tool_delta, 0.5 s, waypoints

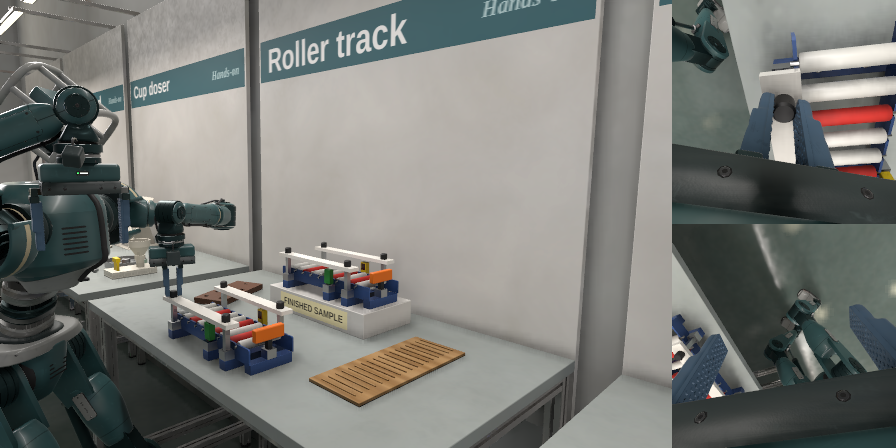R -407 128 777, 0 100 0, -81 0 -59, 110. L -426 343 1244, 0 100 0, 91 0 40, 19. Base. Camera 468, 0 13 99, 100 -1 0

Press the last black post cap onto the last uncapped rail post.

R500500500 L500500500500501500511 B500500500
